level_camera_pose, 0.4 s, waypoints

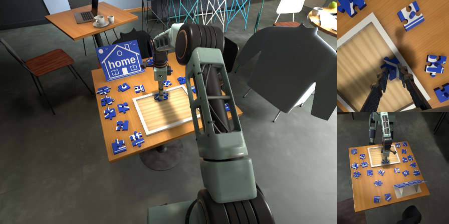R -39 621 671, 0 100 0, -6 0 100, 31. Base. Camera 663, 0 76 65, 100 0 0
R490655418500600500494500600031 B500500500

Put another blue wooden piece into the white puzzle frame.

R492647418500600500494500600040
